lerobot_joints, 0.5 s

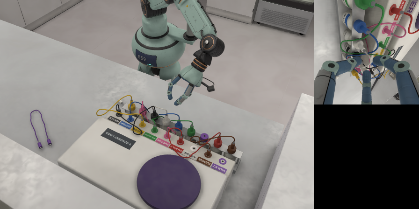R joints -52 45 59 -48 68 93, 543 432 194, 58 -26 -77, 70 -32 64, 27, tips 0 -20 146, 19 11 147, -19 11 147. Torso joints 298. Base. Camera 1342 798 1027, -62 -35 -70, -50 87 1
{"j1.pos": -51.5, "j2.pos": 45.4, "j3.pos": 59.3, "j4.pos": -47.6, "j5.pos": 67.9, "j6.pos": 93.2, "grip.pos": 19, "thumb_x.pos": 0.0, "thumb_y.pos": -19.9, "thumb_z.pos": 146.2, "index_x.pos": 18.8, "index_y.pos": 11.4, "index_z.pos": 146.9, "middle_x.pos": -18.8, "middle_y.pos": 11.1, "middle_z.pos": 146.8, "t1.pos": 298.3, "forward.pos": 0.0, "left.pos": 0.0, "turn_left.pos": 0.0}

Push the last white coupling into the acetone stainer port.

{"j1.pos": -52.9, "j2.pos": 41.9, "j3.pos": 62.9, "j4.pos": -49.4, "j5.pos": 66.9, "j6.pos": 81.9, "grip.pos": 17, "thumb_x.pos": 0.0, "thumb_y.pos": -19.9, "thumb_z.pos": 146.2, "index_x.pos": 17.4, "index_y.pos": 10.0, "index_z.pos": 146.4, "middle_x.pos": -17.3, "middle_y.pos": 9.9, "middle_z.pos": 146.7, "t1.pos": 298.2, "forward.pos": 0.0, "left.pos": 0.1, "turn_left.pos": 0.0}
